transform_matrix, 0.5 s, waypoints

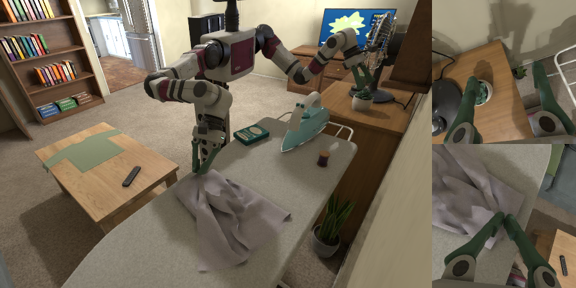R 378 -588 933, 12 -61 -78, -98 -20 0, 2. L 605 193 991, 61 -11 -78, -11 -99 5, 100. Camera 765 -923 1367, -56 60 -57, 76 65 -6
right matrix: 0.155 -0.980 0.121 0.378 -0.769 -0.197 -0.608 -0.588 0.620 0.002 -0.784 0.933; gripper: 0.002
left matrix: 0.781 -0.113 0.614 0.605 -0.060 -0.993 -0.106 0.193 0.622 0.046 -0.782 0.991; gripper: 0.100

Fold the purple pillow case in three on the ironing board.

right matrix: 0.159 -0.980 0.116 0.383 -0.773 -0.197 -0.603 -0.562 0.614 0.006 -0.789 0.910; gripper: 0.020
left matrix: 0.781 -0.113 0.615 0.605 -0.059 -0.993 -0.107 0.193 0.622 0.047 -0.782 0.991
